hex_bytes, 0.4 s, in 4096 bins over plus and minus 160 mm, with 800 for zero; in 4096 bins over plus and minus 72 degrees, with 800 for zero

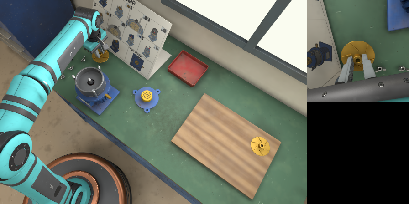R -241 863 596, 0 100 0, -56 0 -83, 21. Camera 922, 2 93 37, 100 -2 0

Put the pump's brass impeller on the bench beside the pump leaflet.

7FB803904800800800FF9
